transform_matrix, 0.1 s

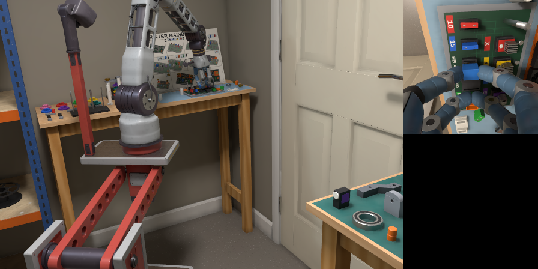R 791 -185 900, 16 -8 -98, 82 56 9, 14, tips 18 -14 146, 18 15 146, -18 7 146, -18 -4 146. Base. Camera -1072 -509 1272, 93 18 -32, 17 -98 -6
matrix: -0.541 0.825 0.164 0.791 0.826 0.558 -0.081 -0.185 -0.158 0.091 -0.983 0.900; gripper: 0.014; thumb: 0.018 -0.014 0.146; index: 0.018 0.015 0.146; middle: -0.018 0.007 0.146; ring: -0.018 -0.004 0.146
base: 0.000 0.000 0.000

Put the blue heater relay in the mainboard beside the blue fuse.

matrix: -0.541 0.825 0.164 0.791 0.826 0.558 -0.081 -0.185 -0.158 0.091 -0.983 0.897; gripper: 0.000; thumb: 0.018 -0.001 0.140; index: 0.018 -0.005 0.138; middle: -0.018 -0.011 0.137; ring: -0.018 0.014 0.136
